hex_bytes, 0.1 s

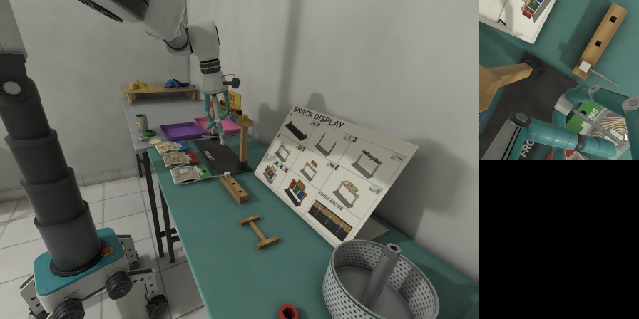R -41 264 717, 19 98 10, -87 21 -44, 43, tips 0 53 155, 13 7 200, -13 7 200. Base. Camera 441, 2 45 89, 100 -4 0

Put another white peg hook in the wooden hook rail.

7027CC755800800800D78800800800800800800800800800800800800
